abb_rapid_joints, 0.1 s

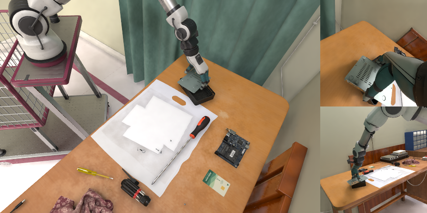R joints -20 57 -43 94 42 20 11, 943 -235 52, -8 9 -99, 67 -73 -12, 96, tips 15 -7 125, 21 107 124, 4 105 125, -12 106 122. Camera 665 -854 692, 11 58 -81, 99 -12 5
MoveAbsJ [-20.3,56.8,-42.9,93.8,41.6,19.7,10.7], vmax, fine, tool0;
g_MoveTo 96.0;
Set_thumb [15.2,-6.6,124.6];
Set_index [20.6,107.1,123.5];
Set_middle [3.9,105.5,125.1];
Set_ring [-12.3,106.3,121.7];

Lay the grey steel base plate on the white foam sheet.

MoveAbsJ [-20.6,56.3,-43.5,93.8,41.3,20.4,10.8], vmax, fine, tool0;
g_MoveTo 83.2;
Set_thumb [15.3,11.0,127.3];
Set_index [20.2,96.2,126.6];
Set_middle [4.1,101.0,126.2];
Set_ring [-12.1,104.7,121.8];
